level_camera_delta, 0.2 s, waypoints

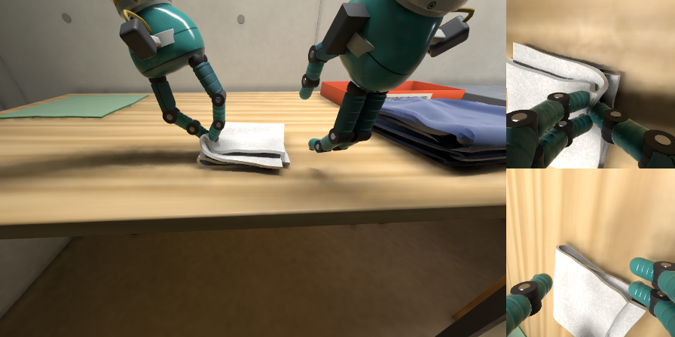R 88 77 266, -16 77 62, 20 64 -74, 65, tips 0 -42 146, 12 41 146, -12 41 147. L -69 104 276, 33 94 0, -94 33 -2, 0, tips 0 8 146, 12 -8 147, -12 -5 147. Base. Head 0 32. Camera 154, 0 53 85, 100 0 0

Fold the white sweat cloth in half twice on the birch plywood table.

R500500500500500500501t500500500i500500500m500500500 L503502500499497502500t500481490i500515493m500514493 B500500500
